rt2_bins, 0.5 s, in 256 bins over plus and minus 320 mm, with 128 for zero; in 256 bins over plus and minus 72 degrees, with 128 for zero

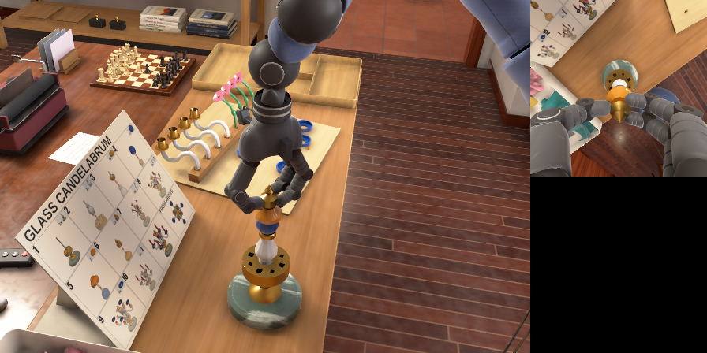R 603 -424 256, 1 1 -100, -99 -13 -1, 18, tips 0 -22 158, 15 18 160, -15 19 160. Base. Camera 961 223 861, -38 -71 -59, -89 46 3

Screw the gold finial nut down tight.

0 128 128 128 128 128 37 249 128 128 128 128 128 128 128 128 128 128 128 128
